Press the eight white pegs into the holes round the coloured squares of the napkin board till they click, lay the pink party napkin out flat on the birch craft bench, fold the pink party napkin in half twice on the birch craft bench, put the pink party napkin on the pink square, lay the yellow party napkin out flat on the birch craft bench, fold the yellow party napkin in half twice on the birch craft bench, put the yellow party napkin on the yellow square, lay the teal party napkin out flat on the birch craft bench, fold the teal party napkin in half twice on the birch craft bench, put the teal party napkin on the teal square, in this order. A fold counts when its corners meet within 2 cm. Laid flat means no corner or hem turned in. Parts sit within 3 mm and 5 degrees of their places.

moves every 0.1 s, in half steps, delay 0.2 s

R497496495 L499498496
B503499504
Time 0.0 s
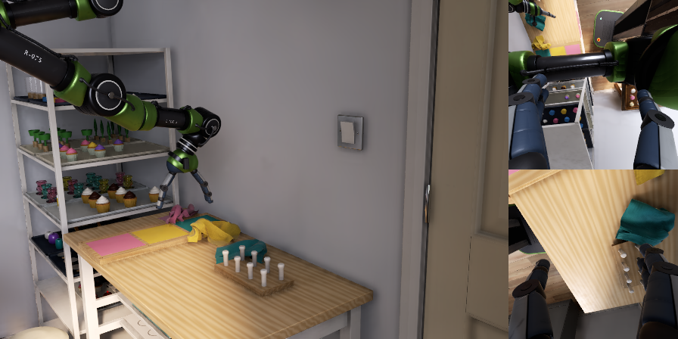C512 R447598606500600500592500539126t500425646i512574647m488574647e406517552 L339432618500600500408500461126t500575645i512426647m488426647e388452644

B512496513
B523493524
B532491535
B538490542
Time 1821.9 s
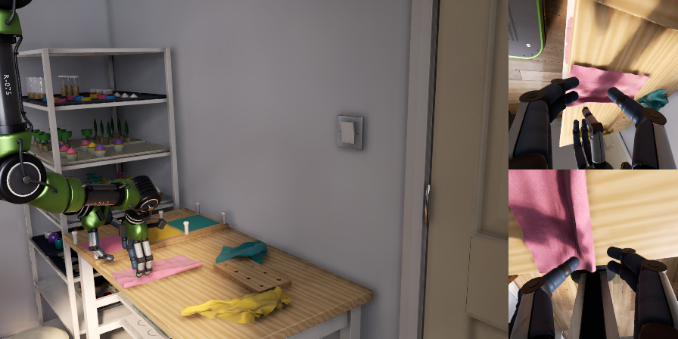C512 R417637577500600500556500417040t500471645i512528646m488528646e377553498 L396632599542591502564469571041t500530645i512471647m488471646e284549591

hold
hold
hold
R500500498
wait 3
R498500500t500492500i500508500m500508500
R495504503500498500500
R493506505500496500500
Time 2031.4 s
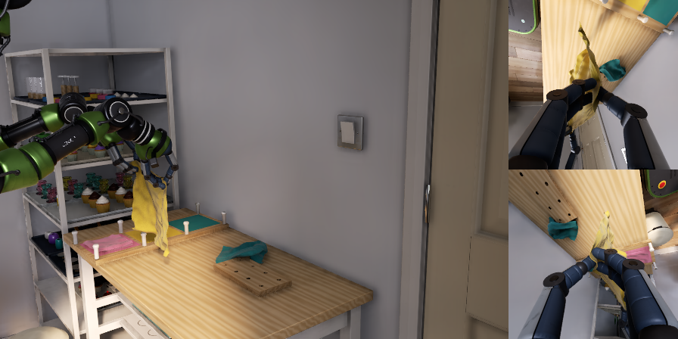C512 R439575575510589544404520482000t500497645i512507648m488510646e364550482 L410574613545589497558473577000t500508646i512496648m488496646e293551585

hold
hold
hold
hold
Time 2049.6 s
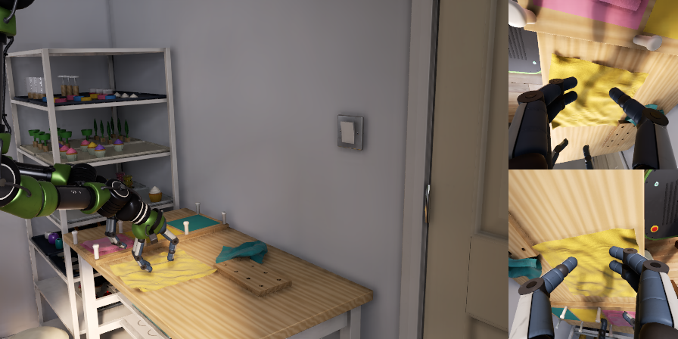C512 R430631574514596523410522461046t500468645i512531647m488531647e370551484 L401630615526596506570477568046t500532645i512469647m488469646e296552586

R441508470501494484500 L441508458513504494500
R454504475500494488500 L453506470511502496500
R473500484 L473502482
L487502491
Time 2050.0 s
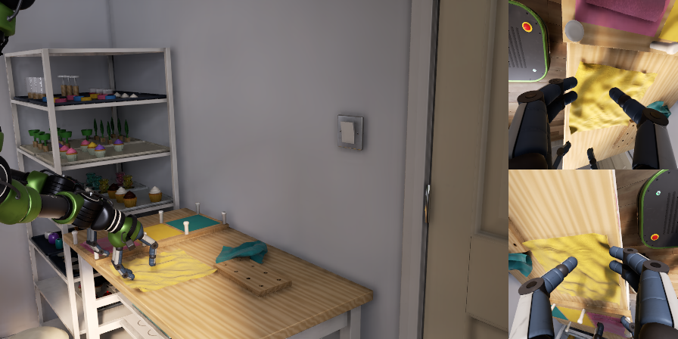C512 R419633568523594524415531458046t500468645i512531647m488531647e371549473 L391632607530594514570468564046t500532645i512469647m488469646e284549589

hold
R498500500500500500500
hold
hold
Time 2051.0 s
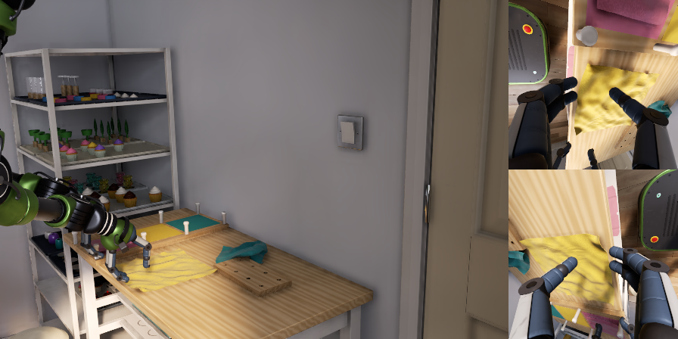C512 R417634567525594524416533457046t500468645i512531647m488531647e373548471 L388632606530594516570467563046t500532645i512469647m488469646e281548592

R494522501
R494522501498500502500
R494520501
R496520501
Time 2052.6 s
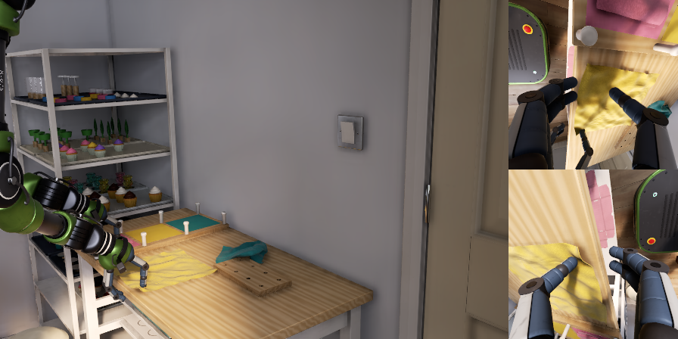C512 R413648566522595523415530456046t500468645i512531647m488531647e375550477 L388632606530594516570467563046t500532645i512469647m488469646e281548592

R490500478
R490500478
R490500478
R490496480
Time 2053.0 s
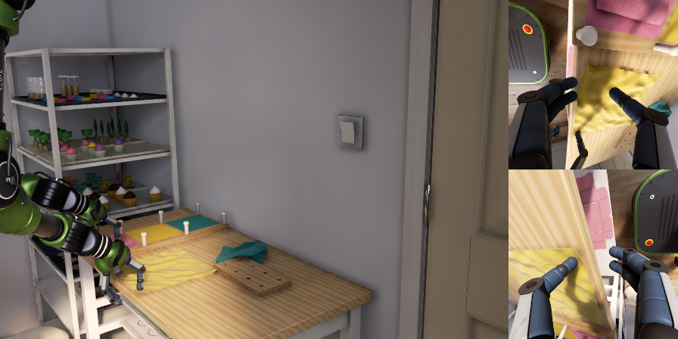C512 R412648563522595523415530456046t500468645i512531647m488531647e375549474 L388632606530594516570467563046t500532645i512469647m488469646e281548592

R491492482
R493486486
R496482491
R499480496
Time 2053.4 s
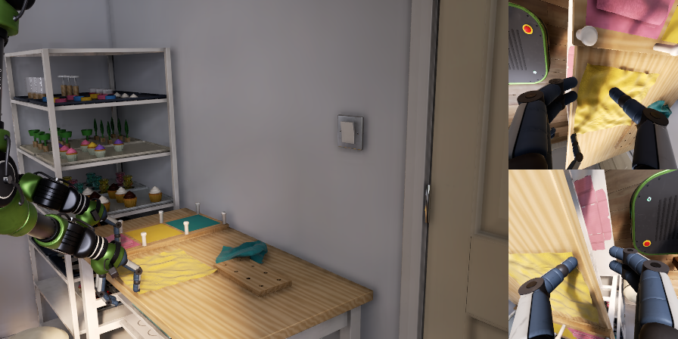C512 R410647559522595523415530456046t500468645i512531647m488531647e376548471 L388632606530594516570467563046t500532645i512469647m488469646e281548592

R502480502
R506482509500500498500
R509484514
R509488516
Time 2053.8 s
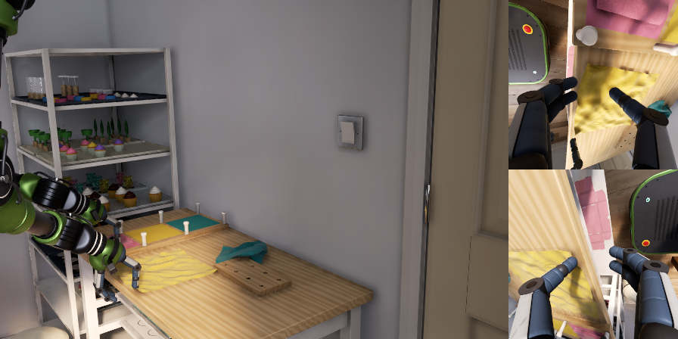C512 R410644559522595523415530456046t500468645i512531647m488531647e376547468 L388632606530594516570467563046t500532645i512469647m488469646e281548592

R509488516502500498500
R509488516
R509488516
R509490516500500498500
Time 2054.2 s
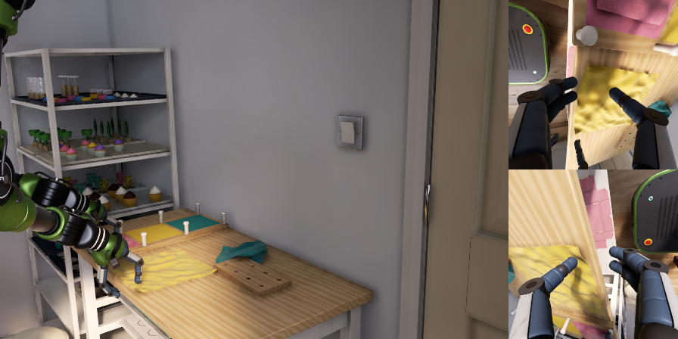C512 R412642562523595523416531456046t500468645i512531647m488531647e375548469 L388632606530594516570467563046t500532645i512469647m488469646e281548592

R509490514501500496500
R510492512
R508492510
hold
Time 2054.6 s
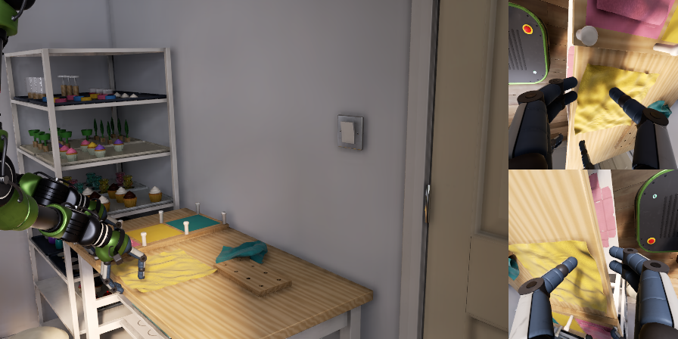C512 R414640564524594524416532457046t500468645i512531647m488531647e375548471 L388632606530594516570467563046t500532645i512469647m488469646e281548592

hold
hold
hold
R503502505497498504500t500492500i500508500m500508500 L502516500497500504500t500509500i500491500m500491500
R506506511495496507500t500491500i500509500m500509500 L505534503495500507500
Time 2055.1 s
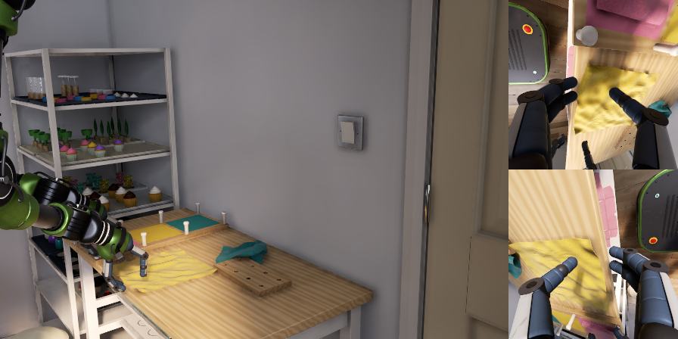C512 R414639565524594524416533457046t500468645i512531647m488531647e374548471 L388632606530594516570467563046t500532645i512469647m488469646e281548592

R509508514492496509500 L507546504494500511500m500492500
R511510514492496511500 L507548504494502511500
R508506510495496507500 L506534501495502507500
hold
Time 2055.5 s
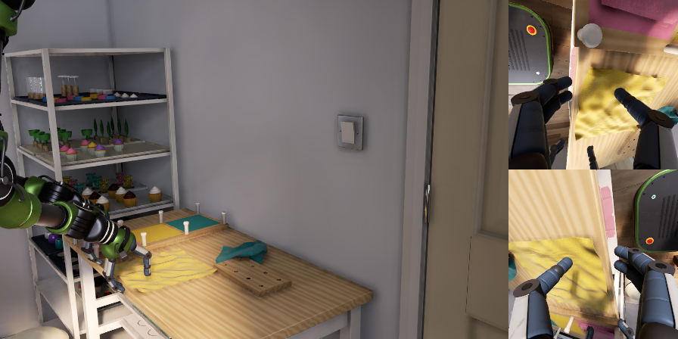C512 R415641567521595521416529454062t500460645i512539647m488539647e373549474 L389638606526595514571471564062t500540645i512461647m488461647e285549590

hold
hold
hold
R498502500 L498502500
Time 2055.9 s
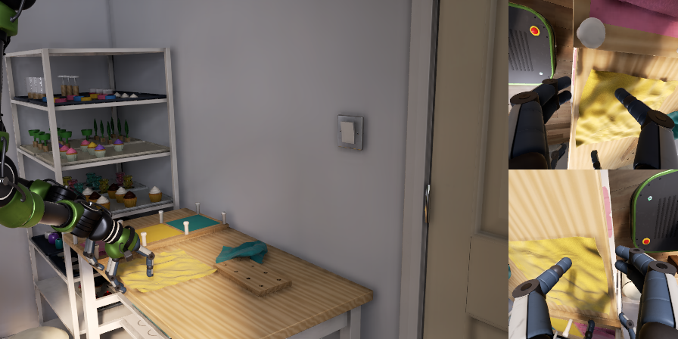C512 R416641568518596520416526452063t500459645i512540647m488540647e373550476 L389641606524596511573474564063t500541645i512461647m488461647e288550589

R498506500 L498508500
R498510500 L498512500
R498510498 L498514498
R498512498 L498514498500498502500
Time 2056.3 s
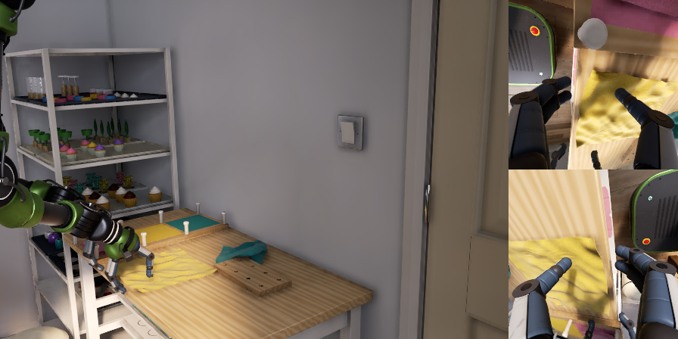C512 R416642568518596520416526452063t500459645i512540647m488540647e373550476 L389642606524596511573474564063t500541645i512460647m488461647e288550589

R498512498 L498514498
R498512500 L498514498
R498512500 L498514500
R498514500 L498514500
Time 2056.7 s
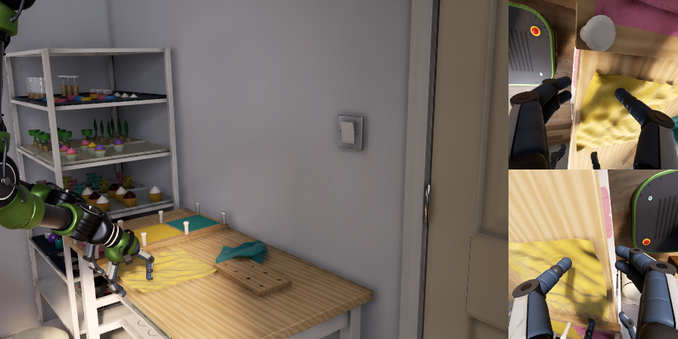C512 R416644568518596520416526452063t500459645i512540647m488540647e373550477 L389644606524597511572475564063t500541645i512460647m488461647e289550590

R498514500 L498514500
R498514500 L498514498
R498514498 L498514498
R498514498 L498516498
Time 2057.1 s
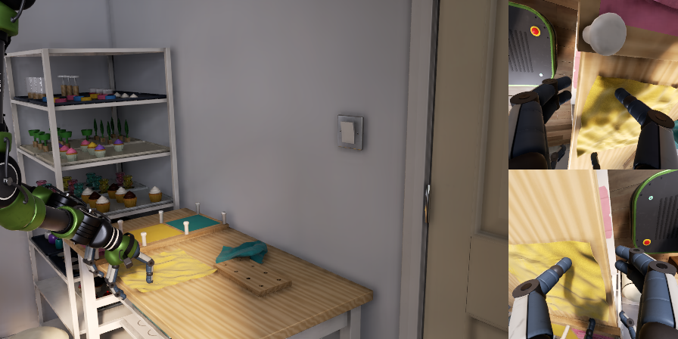C512 R416646568518596520416526452063t500459645i512540647m488540647e373550478 L389647606523597511572475565063t500541645i512460647m488461647e290551590

R500512500 L500512498
R500508500498500500500 L500506498
hold
L498502500
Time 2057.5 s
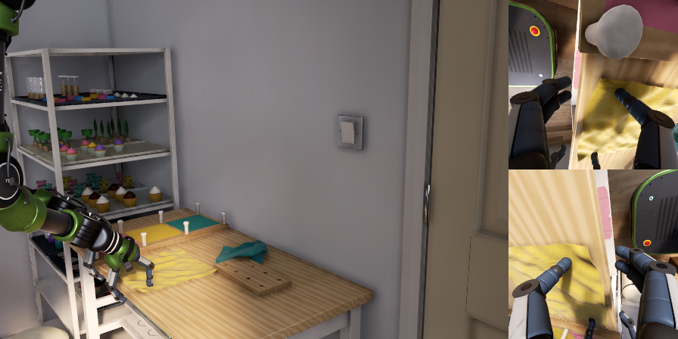C512 R416649568518596520416526452063t500459645i512540647m488540647e374550479 L389649606523597511572475564063t500541645i512460647m488461647e292551590

hold
Lt500500501
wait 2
R500502500 L500504500t500499500
hold
R500504500 L500502500
hold
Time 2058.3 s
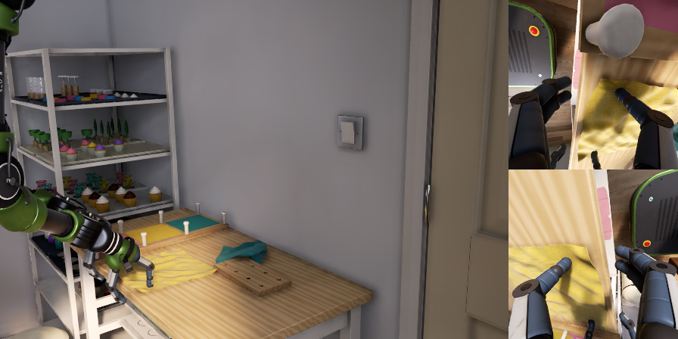C512 R416649568518596519416525452064t500459645i512540647m488540647e374551480 L389649606524596512572474564064t500541646i512460647m488461647e292551590

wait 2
R498502498 L498502500
R496502497 L496502497
R496502497500500502500 L493504496
R495502497 L491502494
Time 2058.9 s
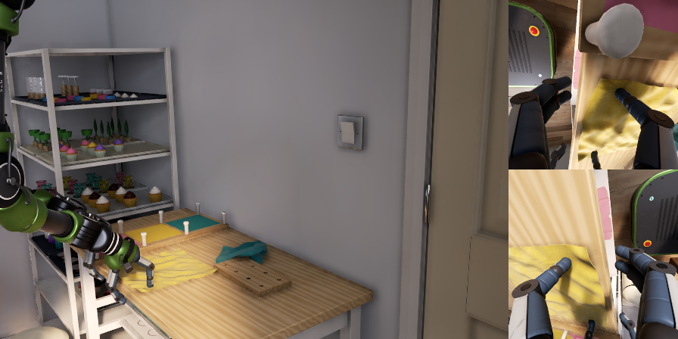C512 R416649568518596520416526452064t500459645i512540647m488540647e374551480 L389649606524596512572474564064t500541645i512460647m488461647e292551590

R493502495500498502500 L489502494
R493504495 L487502493t500498500
R493502495 L489502494t500497500
R495502495t500502501 L491502494
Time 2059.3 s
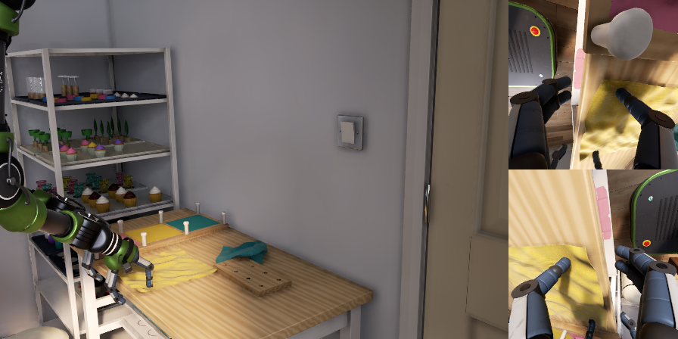C512 R415649567518596520416525452065t500458645i512540647m488540647e374551479 L388649605524596512572474564065t500542646i512460647m488461647e291551590

R495502495 L493504496
Rt500503501
Rt500504500 Lt500497500
hold
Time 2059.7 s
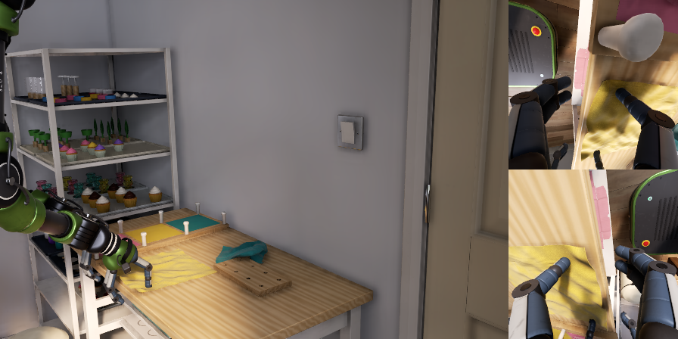C512 R414649567518596520416525452066t500457646i512540647m488540647e374550479 L387649604524596512572474564064t500542645i512460647m488461647e290550590

Rt500505500 Lt500496500
Rt500504500
hold
R499504496t500504500 L494502499
R497504493t500504499 Lt500496500
R495504493 L493504496t500496500
R496504491t500504499 L491504494
R496502491498502502500 L489502494498502502500
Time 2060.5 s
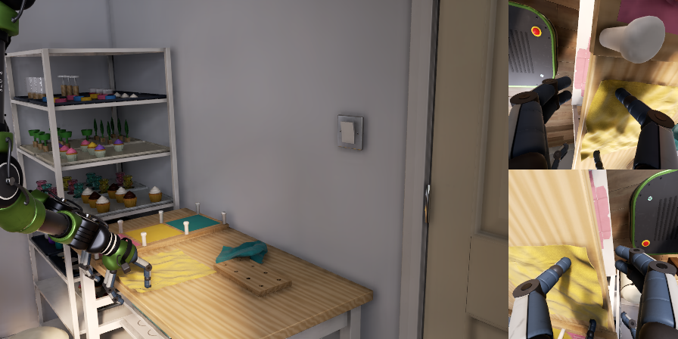C512 R414649567518596520416526452064t500458646i512540647m488540647e374550478 L386649604524596512572474564064t500541645i512460647m488461647e290550591

R494502491t500503500 L489502494
hold
R495504493 L495504497
Rt500502501
